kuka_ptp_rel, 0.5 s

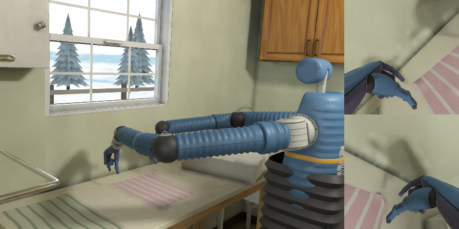R joints 83 -2 -92 60 51 -84 89, 864 203 97, -7 2 -100, 92 -39 -7, 35, tips 16 6 144, 15 77 142, 6 34 79, -9 31 71. L joints 79 57 -85 80 70 -54 28, 866 504 100, -7 0 -100, -100 0 7, 36, tips 15 -5 144, 15 -77 142, 6 -35 80, -9 -32 71. Torso joints 452. Camera -520 1585 703, 66 -73 -16, -73 -68 5

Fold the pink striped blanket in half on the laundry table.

R: PTP_REL {A1 0.83, A2 6.60, A3 2.54, A4 18.12, A5 5.85, A6 -1.84, A7 -5.26}
R: GRIP(34.9)
L: PTP_REL {A1 2.58, A2 8.37, A3 -0.86, A4 14.38, A5 2.35, A6 -8.84, A7 4.50}
